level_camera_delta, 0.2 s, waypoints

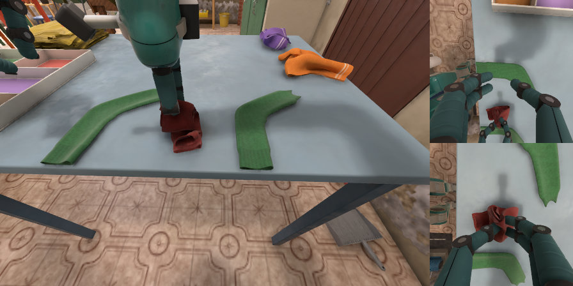R -69 150 217, -6 98 19, -20 -20 96, 3, tips 0 -9 144, 12 12 146, -12 11 146. L -273 75 223, 0 100 1, 3 -1 100, 30, tips 0 24 146, 12 -23 147, -12 -22 147. Base. Head 0 49. Camera 213, 0 75 66, 100 0 0

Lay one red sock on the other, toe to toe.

R501506490504497500497t500503499i500496499m500496498 L500500500500500500501t500500500i500500500m500500500 B500500500
